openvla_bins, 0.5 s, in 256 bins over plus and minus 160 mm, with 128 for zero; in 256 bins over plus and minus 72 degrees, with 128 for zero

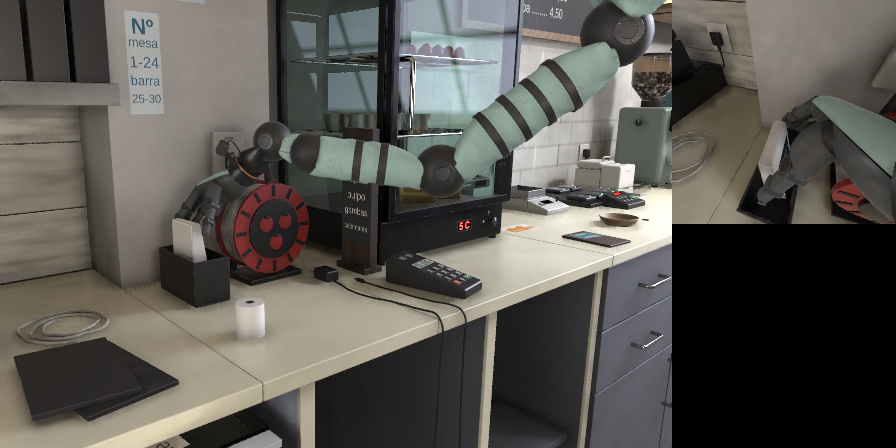R -286 5 1144, -39 90 -17, -65 -14 75, 96, tips 15 -10 124, 26 104 125, 5 105 125, -16 103 122, -39 97 106. Base. Camera 386, 1 -98 -21

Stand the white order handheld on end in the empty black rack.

139 65 125 128 128 128 255 128 129 128 128 128 128 128 127 128 128 128 128 128 128 128 128 128 128
